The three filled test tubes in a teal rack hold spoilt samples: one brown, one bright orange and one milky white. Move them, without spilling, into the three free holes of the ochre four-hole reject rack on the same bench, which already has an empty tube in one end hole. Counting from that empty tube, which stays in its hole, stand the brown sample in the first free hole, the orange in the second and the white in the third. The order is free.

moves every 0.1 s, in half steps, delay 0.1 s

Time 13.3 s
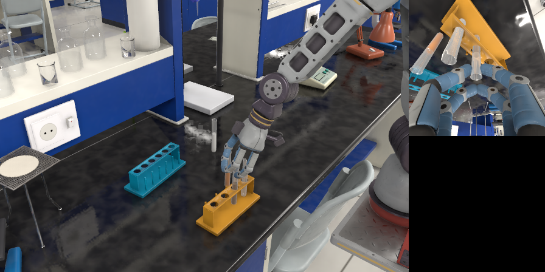C531 R520655464457590494516501401010t518487645i518513645m482505643r482495643e608527460

Rt500500499
Ri500500499m500500499r500500499
Rt500496500i500504500m500504500r500496500
Rt500490500i500510500m500513502r500487502
Rt500490501i500510501m500514503r500486503
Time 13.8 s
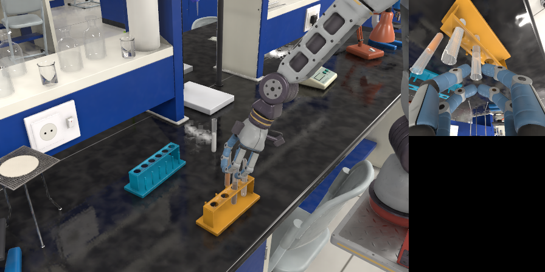C531 R520655464457590494516501401018t518483645i518516645m482509643r482491643e608527460

Rt500495501i500506501m500512503r500488503
Rm500507502r500493502
hold
Rm500502501r500498501
hold
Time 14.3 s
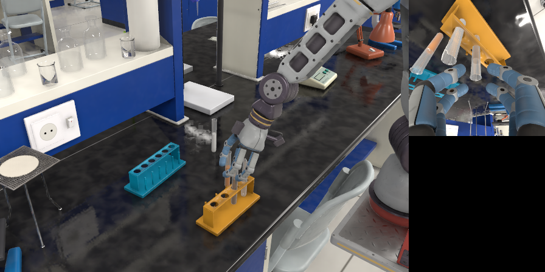C531 R520655464457590494516501401033t518475646i518524646m482523646r482477646e608527460

hold
hold
R500498500
R500488500
R500476500
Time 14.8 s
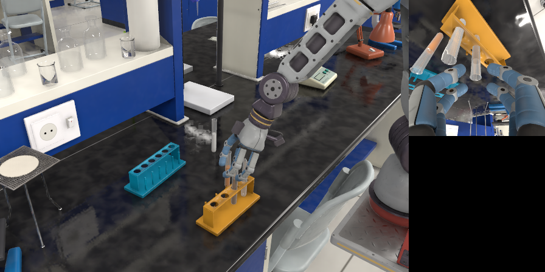C531 R520654464457590494516501401033t518475646i518524646m482524647r482476647e608527460

R500464500499500498500
R499456503499502496500
R494452517500506489500
R488458536501510480500
R483474557501514474500
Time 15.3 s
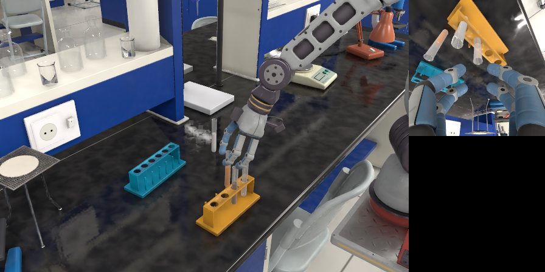C531 R519645466462592495513500401033t518475646i518524646m482524647r482476647e615526460

R481488571500516470500
R481500571501518468500
R482506566501518468500
R484510555502518470500
R487512545503516473500
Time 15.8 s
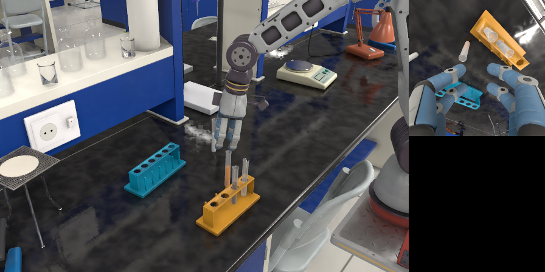C531 R516643483486599499499498400033t518475646i518524646m482524647r482476647e603529465

R490512531503512480500
R494512519501508485500
R496510508
R499504503
hold
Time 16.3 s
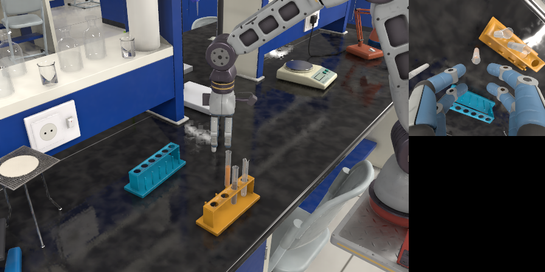C531 R514646489500600500491500400033t518475646i518524646m482524647r482476647e592534468

hold
hold
R502514499500498500500
R504528499500496500500
R504540499500494500500
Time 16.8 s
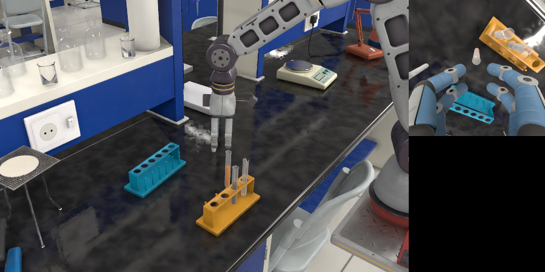C531 R514647489500600500492500400033t518475646i518524646m482524647r482476647e592534469

R502544499500492500500
R502544499500494500500
R502538499500496500500
R500526500
R500520500
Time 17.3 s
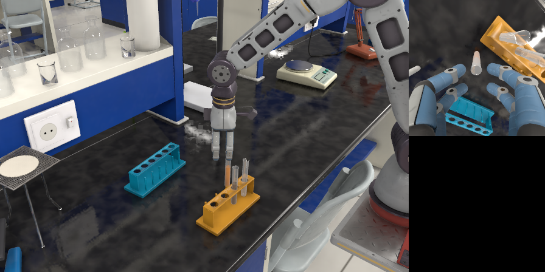C531 R515657488500600500497500400033t518475646i518524646m482524647r482476647e587536470

R500510500
hold
hold
Rt500501500i500499500m500498500r500502500
Rt500504500i500496500m500494500r500506500
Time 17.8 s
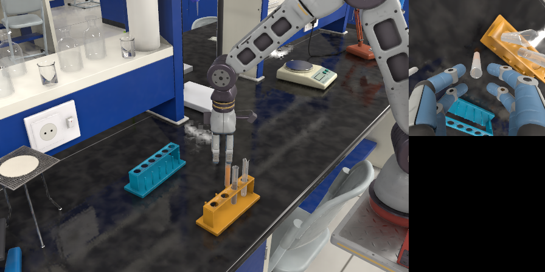C531 R515659488500600500497500400033t518475646i518524646m482524647r482476647e586537470

Rt500508500i500492500m500491500r500509500
Rt500510501i500490501m500489500r500511500
Rt500510501i500490501m500494500r500506500
Rt500504500i500495500m500494500r500506500
Rt500506497i500491496m500492497r500508497
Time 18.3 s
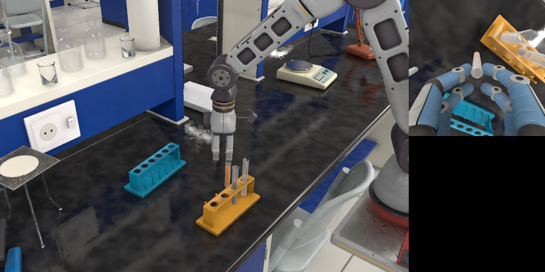C531 R515659488500600500497500400013t518486648i518515648m482513647r482487647e586537470

Rt500517491i500475487m500476488r500524488
R500498500t500525486i500465479m500468480r500532480
R500486500t500523488i500468481m500475484r500525484
R500470500t500523488i500467481m500474484r500525484
R500450500t500524487i500466480m500474483r500526483
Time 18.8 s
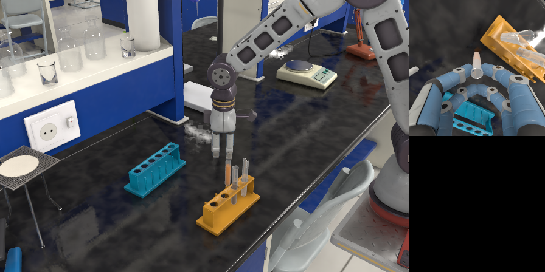C531 R515658488500600500497500400009t518488646i518513646m482505644r482495644e586537470

R499432498m500473483r500527483
R495414491500502500500
R488408479
R474426452500504500500
R464454426500504500500
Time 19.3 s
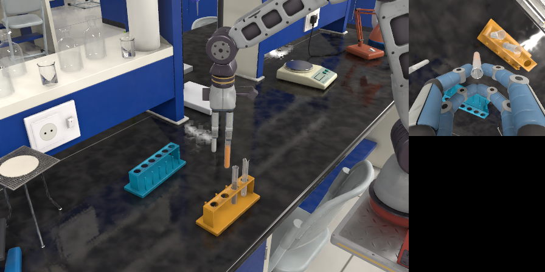C531 R514638486500600500496500400009t519488646i518513646m482505644r482495644e594532467

R469482405500504500500
R486496399500504500500
R504502407500504500500
R512506423500504500500
R512512446
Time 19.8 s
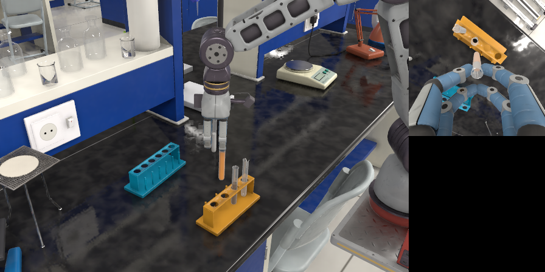C531 R510635463500600501492501400009t519488646i518513646m482505644r482495644e595532459

R508518465
R505514483
R502506495497500499500
hold
hold
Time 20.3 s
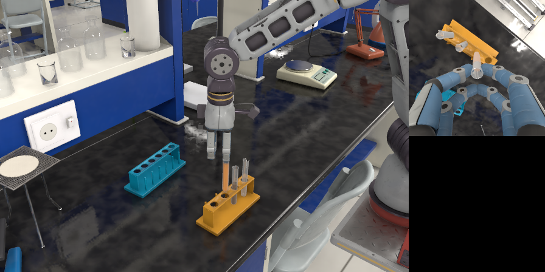C531 R511638457500600500491500400009t519488646i518513646m482505644r482495644e595531457

hold
hold
hold
hold
R500504500
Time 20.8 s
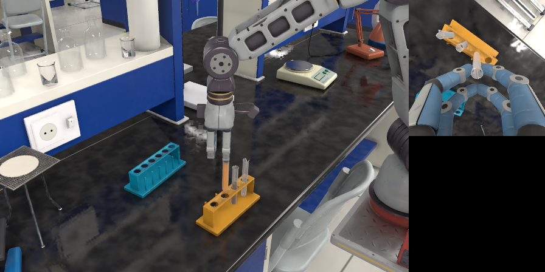C531 R511638457500600500491500400009t519488646i518513646m482505644r482495644e595532457

R499508498
R499514498
R499520498
R500528500
R500536500
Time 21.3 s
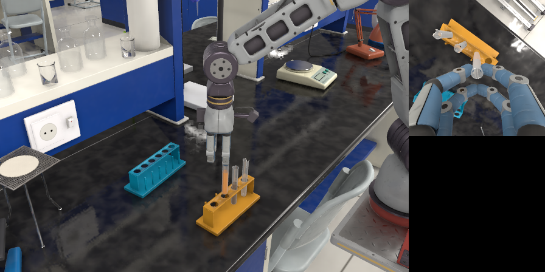C531 R511641456500600500491500400009t519488646i518513646m482505644r482495644e594532457

R500544500
R500552500
R500550500
R500544500
R500532500
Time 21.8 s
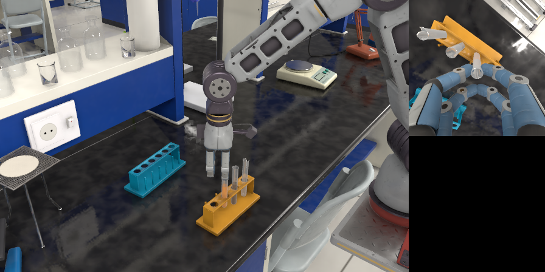C531 R511652456501600500491500400009t519488646i518513646m482505644r482495644e588535457

R500522500
R500512500501500502500
hold
hold
hold
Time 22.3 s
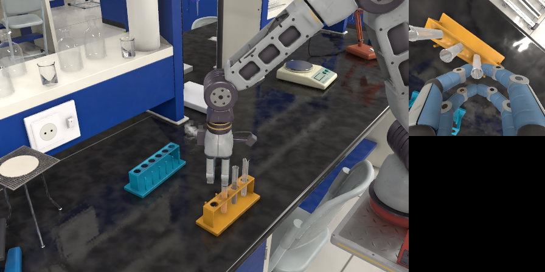C531 R511656456500600500491500400009t519488646i518513646m482505644r482495644e586536457

R500502500t500518491i500473486m500480488r500520488
Rt500506498i500490497m500493497r500507497
Rt500499500i500500501m500500501r500500501
Ri500501500m500501500r500499500
Rt500500499
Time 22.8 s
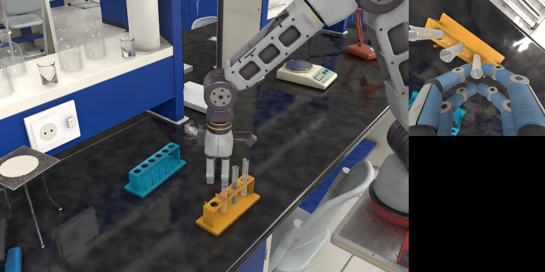C531 R511656456500600500491500400012t519486646i518514647m482507645r482493645e586536457

Rt500500499i500501499m500500499r500500499
Rt500498500i500502500m500502500r500498500
Rt500493501i500507500m500509501r500491501
Rt500489501i500510500m500514502r500486502
Rt500492501i500507500m500514502r500486502
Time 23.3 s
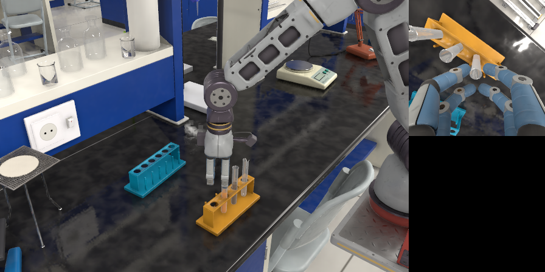C531 R511657456500600500491500400022t519481646i518519647m482512645r482488645e586536457

hold
hold
Rm500502500r500498500
hold
Rm500501500r500499500
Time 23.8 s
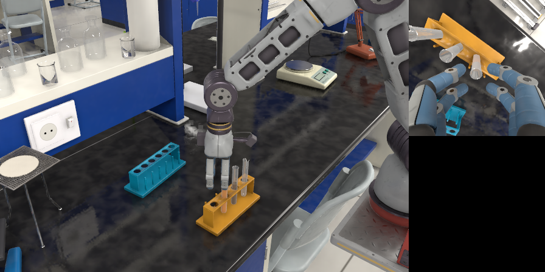C531 R511657456500600500491500400033t519475647i518524647m482524646r482476646e586536457

hold
hold
hold
hold
R501480502
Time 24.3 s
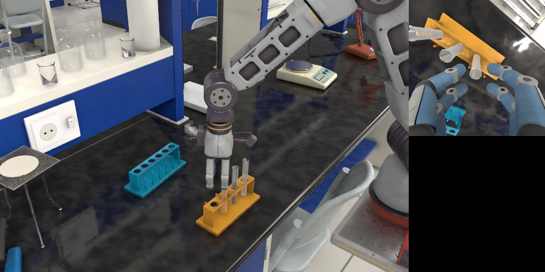C531 R511657456500600500491500400033t519475647i518524647m482524646r482476646e586536457

R501460504
R500440513
R496438529
R495452562
R493476592
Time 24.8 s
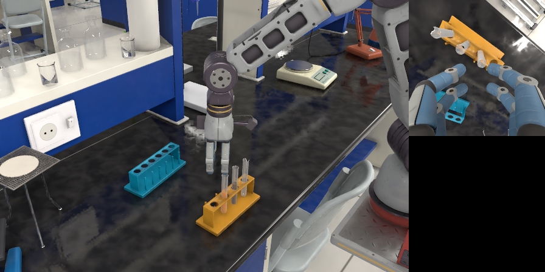C531 R511645460500600500491500400033t519475647i518524647m482524646r482476646e591533458

R492494607
R493500609
R493500609
R494500611
R491500610
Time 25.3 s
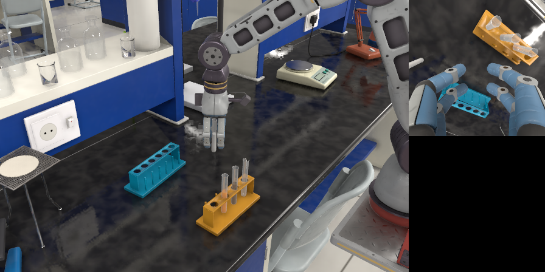C531 R509643487500600500491500400033t519475647i518524647m482524646r482476646e590534467

R491502610
R493500609
R493500609
R493500609
R492502607
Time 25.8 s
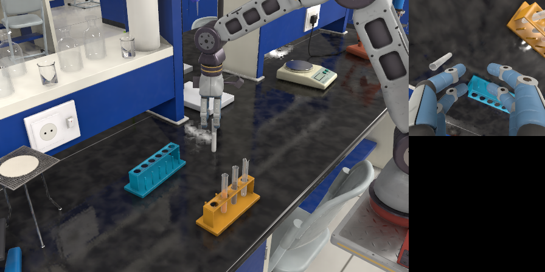C531 R507643514500600500491500400033t519475647i518524647m482524646r482476646e585539479

R495502596
R495504580
R495508557500502500500
R497514537
R498510518
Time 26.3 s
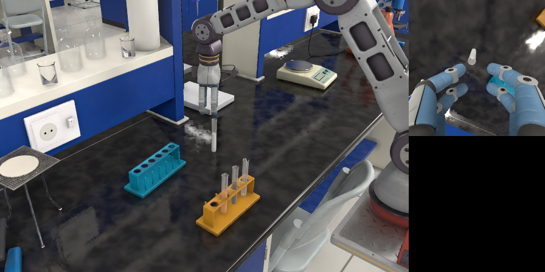C531 R505645535500600499491499400033t519475647i518524647m482524646r482476646e580545490

R498504507502500499500
R500500500
hold
hold
R501512502500508500500
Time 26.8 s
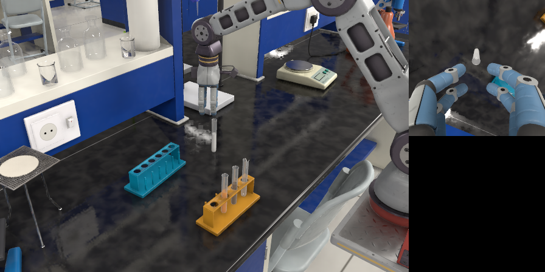C531 R505646536500600500491500400033t519475647i518524647m482524646r482476646e579546491

R501528504500516500500
R502542506500524500500
R501546504500524500500
R501544504500518500500
R501536502500512500500
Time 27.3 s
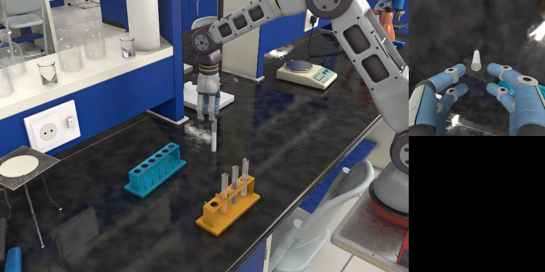C531 R505654537500600500475500403033t519475647i518524647m482524646r482476646e577548493

R503528501
R500520500
R500510500
hold
hold
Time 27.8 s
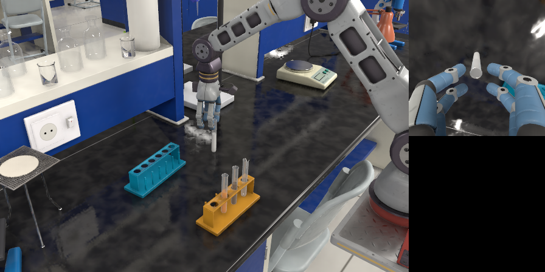C531 R506659537501600500472500404033t519475647i518524647m482524646r482476646e575550494

Rt500503499i500498500m500499500r500501500
Rt500506499i500495500m500495500r500505500
Rt500509500i500492500m500492500r500508500
Rt500511500i500490500m500489500r500511500
Rt500502500i500495499m500495499r500505499
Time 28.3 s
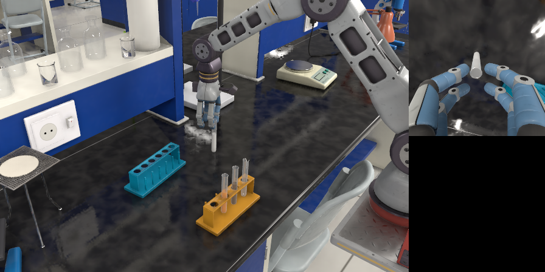C531 R505659537500600500472500404020t519483647i518519647m482519647r482481647e575550494

Rt500514494i500478491m500479491r500521491
Rt500526486i500463478m500465479r500535479
Rt500534478i500456468m500459469r500541469
R500498500m500465474r500535474
R500486500i500456468m500465474r500535474
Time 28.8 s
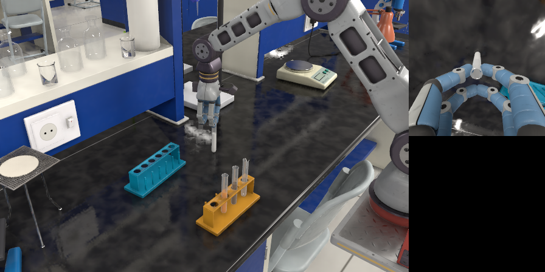C531 R505659537500600500472500404009t519488645i518513645m482505642r482495642e575550494

R500470500t500532480
R500450500
R499434496
R494418483
R490412466
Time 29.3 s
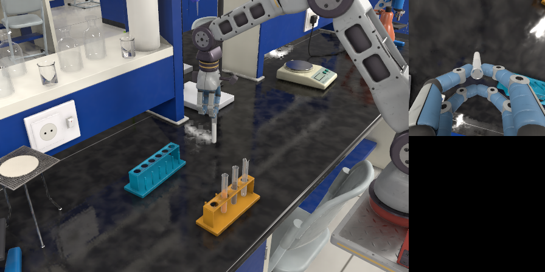C531 R505650537500600500472500404008t519489645i518513645m482505642r482495642e578548492

R482428439500498500500
R473452414500496500500
R467476399500494500500
R468492395500494500500
R472498393500494500500
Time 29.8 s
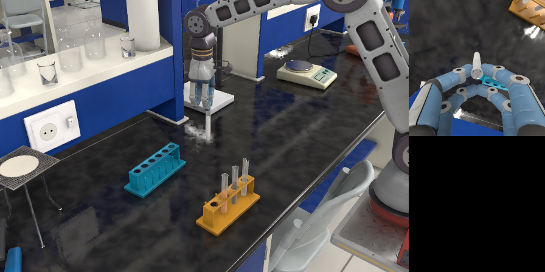C531 R500635518500600500475500403008t519489645i518513645m482505642r482495642e581542483

R477500391500492500500
R483500389498492501500
R491500388498490501500
R498500390498490501500
R506500389500492500500
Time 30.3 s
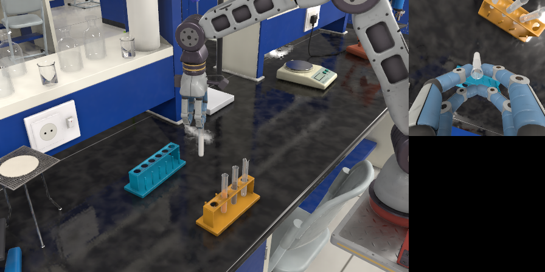C531 R496635490500600500482500402008t519489645i518513645m482505642r482495642e581539471

R513500391500492500500
R520498391500492500500
R525500393497492499500
R525500395497494499500
R523502406498494501500
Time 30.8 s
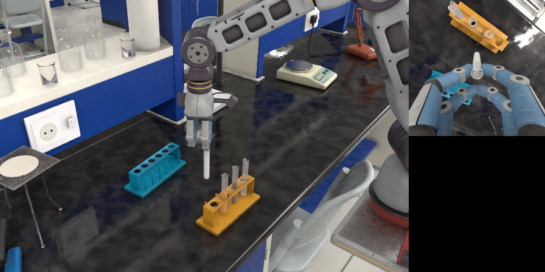C531 R500635463500600500488500401008t519489645i518513645m482505642r482495642e586536460

R521506422
R514514446
R508516465
R505512483
hold
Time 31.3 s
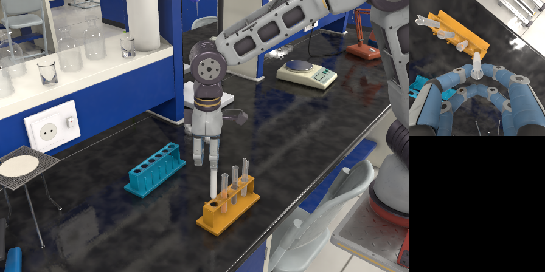C531 R504637448500600500490500400008t519489645i518513645m482505642r482495642e589534454

hold
hold
hold
hold
R501504502
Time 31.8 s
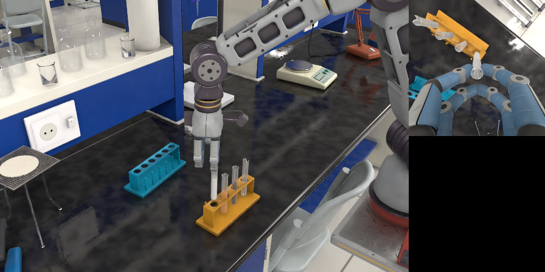C531 R504638448500600500490500400008t519489645i518513645m482505642r482495642e589534454

R501510502
R501514502
R501518502
R501528502
R500538500
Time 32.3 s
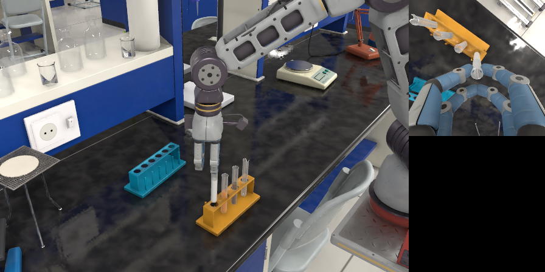C531 R504641448500600500490500400008t519489645i518513645m482505642r482495642e588535454

R500546500
R500550500500498500500
R500550500
R500544500
R500532500
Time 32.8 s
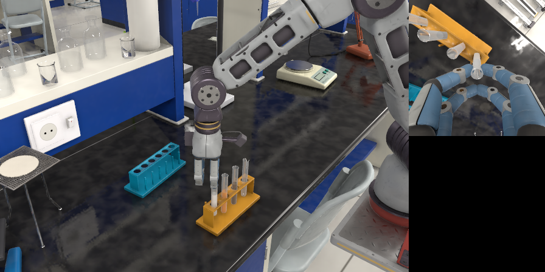C531 R504653448500600500491500400008t519489645i518513645m482505642r482495642e583537454

R500522500
R500512500
R502506499
hold
hold
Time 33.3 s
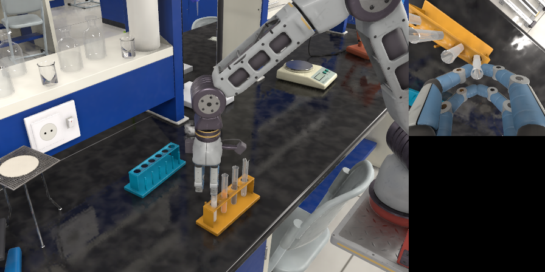C531 R504657448500600500491500400008t519489645i518513645m482505642r482495642e581539454

hold
Rt500517492i500474487m500480489r500520489
Rt500499500i500499500m500499500r500501500
Ri500500501m500500499r500500499
Ri500501500m500500499r500500499
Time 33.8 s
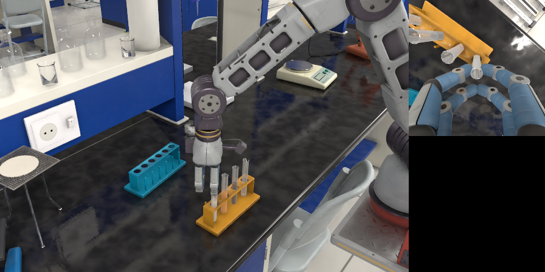C531 R504657448500600500491500400011t519486646i518514646m482506643r482494643e581539454

Rt500501499m500500499r500500499
Rt500500499i500500499
Rt500496500i500504499m500504500r500496500
Rt500489501i500510500m500512503r500488503
Rt500489501m500514503r500486503
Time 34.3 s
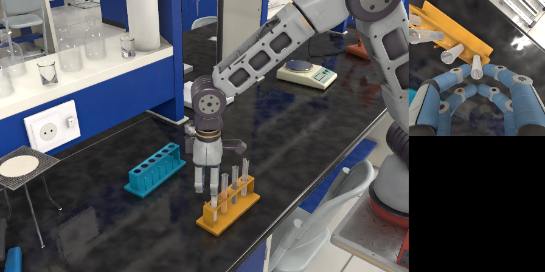C531 R504657448500600500491500400015t519485645i518516645m482508642r482492642e581539454

Rt500494501i500506501m500512503r500488503
Rm500507502r500493502
Rm500504501r500496501
hold
hold
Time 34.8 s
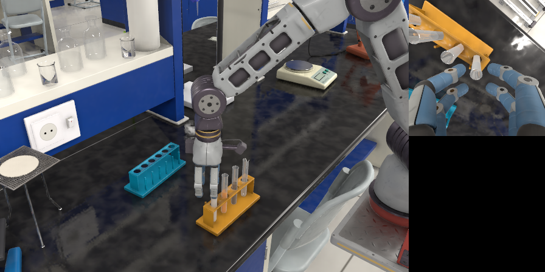C531 R504657448500600500491500400034t519475646i518525646m482523646r482477646e581539454

R498482501t500499500m500502500r500498500
R498460501t500497500i500503500m500504500r500496500
R500434500
R503422497
R514412486
